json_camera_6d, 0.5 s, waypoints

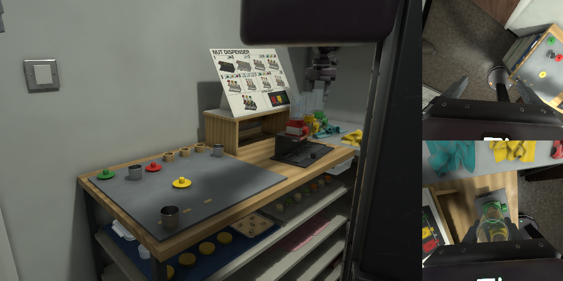R 444 -177 1186, 1 96 29, 62 22 -75, 54. L -366 -169 404, 1 96 29, 34 -28 90, 110. Base. Camera 411, -1 -96 -30
{"right": {"position": [0.444, -0.177, 1.186], "rotation": [0.782, -0.186, 0.595, 0.623, 0.224, -0.749], "gripper": 0.054}, "left": {"position": [-0.366, -0.169, 0.404], "rotation": [-0.940, -0.090, 0.330, 0.342, -0.281, 0.897], "gripper": 0.110}, "base": [0.000, 0.000, 0.000]}

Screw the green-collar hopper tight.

{"right": {"position": [0.445, -0.177, 1.187], "rotation": [0.583, -0.247, 0.774, 0.813, 0.161, -0.560], "gripper": 0.065}, "left": {"position": [-0.365, -0.170, 0.405], "rotation": [-0.940, -0.089, 0.330, 0.342, -0.281, 0.897], "gripper": 0.110}, "base": [0.000, 0.000, 0.000]}
